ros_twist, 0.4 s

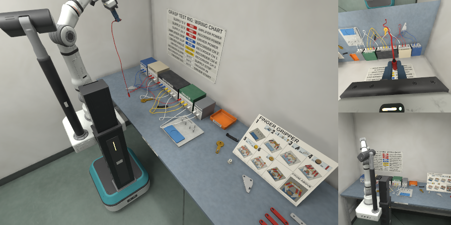R 205 -328 646, 0 -34 -94, 100 0 0, 13. Base. Camera -1016 149 1015, 59 -43 -68, -58 -81 1

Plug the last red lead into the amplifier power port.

twist: {linear: {x: 0.000, y: 0.000, z: 0.000}, angular: {x: 0.00, y: 0.00, z: 0.00}}
gripper: {position: 0.000}
cmd_vel: {linear: {x: 0.000, y: 0.000}, angular: {z: 0.000}}
